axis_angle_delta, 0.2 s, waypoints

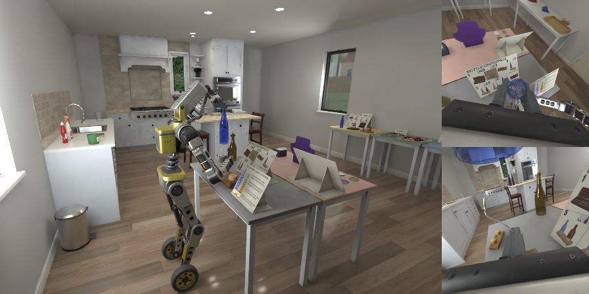R 426 92 186, 24 96 -12, 97 -24 0, 0. L 432 83 602, 59 -49 -65, -64 -77 0, 29. Base. Camera -366 -1578 777, 40 88 -26, 91 -42 0

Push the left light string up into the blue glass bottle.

right position: 0.0 0.0 0.0; rotation: -0.09 0.19 -0.98 0.2
left position: 0.0 0.0 0.1; rotation: -0.48 -0.87 0.09 0.1; gripper: 0.1
